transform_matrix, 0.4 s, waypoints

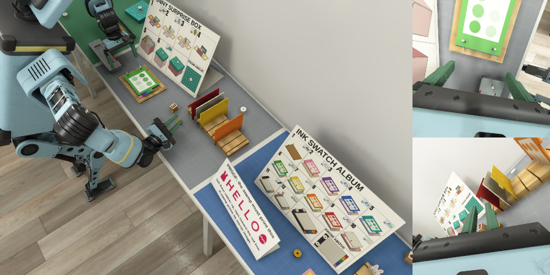R 383 -556 98, 97 25 -1, 19 -75 -64, 18. L 392 -104 64, 0 -26 -97, -100 0 0, 110. Base. Camera 7 -1226 1168, 33 42 -84, 79 -61 0
right matrix: 0.162 0.188 0.969 0.383 -0.615 -0.748 0.249 -0.556 0.771 -0.636 -0.006 0.098; gripper: 0.018
left matrix: 0.004 -1.000 -0.002 0.392 -0.966 -0.003 -0.257 -0.104 0.257 0.003 -0.966 0.064; gripper: 0.110
base: 0.000 0.000 0.000

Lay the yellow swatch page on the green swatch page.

right matrix: 0.026 0.081 0.996 0.391 -0.279 -0.957 0.085 -0.583 0.960 -0.280 -0.002 0.084
